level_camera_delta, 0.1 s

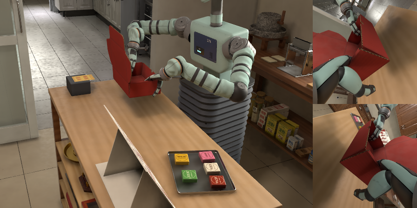R -112 716 1779, -29 95 -10, 10 -8 -99, 49, tips 12 16 104, 19 78 104, 4 78 106. L 8 718 1517, -29 95 -14, 71 11 -70, 47, tips 11 -17 104, 18 -76 105, 4 -77 106. Base. Camera 877, 2 46 89, 100 -5 0

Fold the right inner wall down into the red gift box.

R501500500500500500508t501493501i500505500m500497499 L501500500500500500507t501507500i503495500m500504499
